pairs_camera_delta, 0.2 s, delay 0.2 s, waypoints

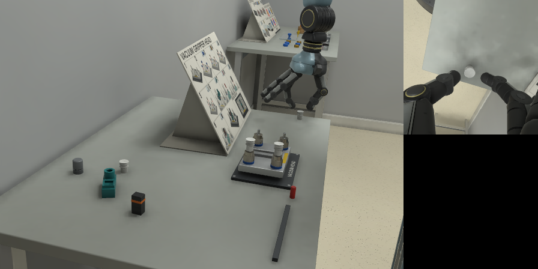R 334 -105 1537, -10 93 35, -99 -8 -8, 36, tips 0 -31 176, 30 124 157, 0 29 178, -30 125 157. Base. Camera 488, 5 -93 -35

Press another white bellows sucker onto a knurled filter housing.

position x=+1 y=+12 z=+5 rotation rx=+0.2 ry=+0.2 rz=-0.2 grip=+1 thumb thumb_x=+0 thumb_y=-1 thumb_z=+0 index index_x=+0 index_y=+0 index_z=+0 middle middle_x=+0 middle_y=+0 middle_z=+0 ring ring_x=+0 ring_y=-1 ring_z=+0 | base forward=+1 left=+0 turn_left=+0.0
